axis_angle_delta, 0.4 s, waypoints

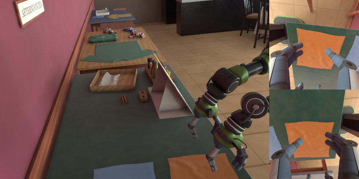R 422 -92 133, -1 0 -100, -100 0 1, 60, tips 0 -39 146, 12 38 147, -12 38 146. L 422 94 132, -1 -1 -100, 100 0 -1, 60, tips 0 39 146, 12 -38 147, -12 -38 147. Base. Camera 761 712 743, -8 -90 -42, -99 12 -7

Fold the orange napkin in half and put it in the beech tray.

right position: 0.0 -0.4 0.0; rotation: 1.00 -0.03 0.05 0.3; gripper: 6.0; thumb: 0.0 0.0 0.0; index: 0.0 0.1 0.0; middle: 0.0 0.0 0.0
left position: 0.0 -0.4 0.0; rotation: 1.00 0.01 0.04 0.3; gripper: 6.0; thumb: 0.0 -0.1 0.0; index: 0.0 0.0 0.0; middle: 0.0 0.0 0.0
base: 0.0 -0.1 0.0
